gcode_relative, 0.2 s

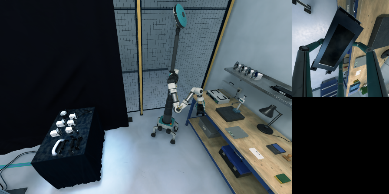R 497 -215 1073, 38 0 -93, 93 0 38, 99, tips 0 -69 204, 41 26 207, -43 27 206. Base. Camera 258 -1691 2209, -31 74 -59, 92 39 0

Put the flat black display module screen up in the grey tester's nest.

G91 G1 X-0.2 Y1.0 Z0.3 A0.0 B0.0 C0.0 S83.8
M100 (base) 21.1 32.6 6.2
